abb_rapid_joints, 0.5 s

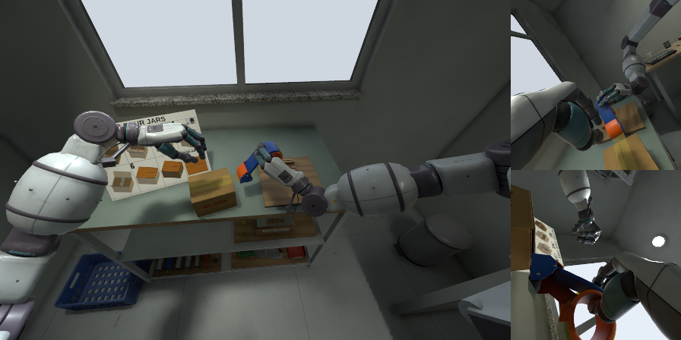R joints 89 62 -117 117 -87 -64 99, 664 -181 1054, 99 10 -3, -4 69 72, 12, tips 23 42 152, 33 75 154, 8 72 153. L joints 54 36 -28 105 100 -70 -45, 647 54 1098, 5 -50 -86, -8 86 -50, 9, tips 21 -43 153, 30 -73 155, 6 -73 154. Torso joints 523. Base. Head -14 46. Camera 162 -20 1498, 67 -17 -72, -25 -97 0
T_ROB_R: MoveAbsJ [89.1,62.2,-116.8,117.5,-86.7,-64.2,99.2], vmax, fine, tool0;
T_ROB_R: g_MoveTo 11.9;
T_ROB_R: Set_thumb [22.6,41.5,152.4];
T_ROB_R: Set_index [33.3,75.5,154.0];
T_ROB_R: Set_middle [8.2,72.1,153.1];
T_ROB_L: MoveAbsJ [54.5,35.5,-27.7,104.7,99.8,-69.8,-44.6], vmax, fine, tool0;
T_ROB_L: g_MoveTo 9.5;
T_ROB_L: Set_thumb [21.0,-43.0,153.2];
T_ROB_L: Set_index [30.0,-72.8,154.6];
T_ROB_L: Set_middle [5.9,-73.1,154.3];
Set_torso [522.5];
Set_base [0.0,0.0,0.0];
Set_head [-14.4,45.8];

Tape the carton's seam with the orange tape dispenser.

T_ROB_R: MoveAbsJ [95.3,62.8,-117.3,122.6,-78.6,-51.3,80.8], vmax, fine, tool0;
T_ROB_R: g_MoveTo 0.0;
T_ROB_R: Set_thumb [21.7,71.5,140.4];
T_ROB_R: Set_index [31.4,60.0,148.6];
T_ROB_R: Set_middle [7.5,58.2,146.1];
T_ROB_L: MoveAbsJ [54.2,35.5,-27.8,104.5,99.8,-69.8,-44.8], vmax, fine, tool0;
T_ROB_L: g_MoveTo 9.4;
T_ROB_L: Set_thumb [21.0,-42.8,153.2];
T_ROB_L: Set_index [29.4,-73.3,155.0];
T_ROB_L: Set_middle [6.3,-73.1,154.7];
Set_torso [523.9];
Set_base [-0.1,0.0,0.0];
Set_head [-14.4,45.7];
